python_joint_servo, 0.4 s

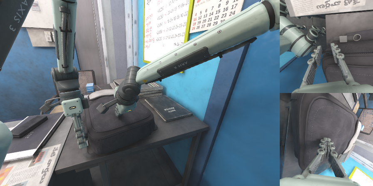R joints 131 -11 -115 95 -86 30 -31, 469 304 903, 37 54 -76, 43 62 65, 0. L joints 150 -7 132 126 36 59 76, 323 366 850, -12 -21 -97, 55 80 -24, 33. Torso joints 264. Camera 150 40 1162, 83 41 -38, 44 -90 0
right.servo_j([2.294, -0.197, -2.000, 1.660, -1.496, 0.527, -0.538])
right.gripper.move(0.000)
left.servo_j([2.617, -0.128, 2.312, 2.197, 0.621, 1.024, 1.327])
left.gripper.move(0.033)
torso.move(0.264)

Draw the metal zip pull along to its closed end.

right.servo_j([2.283, -0.208, -2.006, 1.653, -1.489, 0.533, -0.547])
left.servo_j([2.584, -0.091, 2.298, 2.140, 0.616, 1.037, 1.325])
left.gripper.move(0.000)
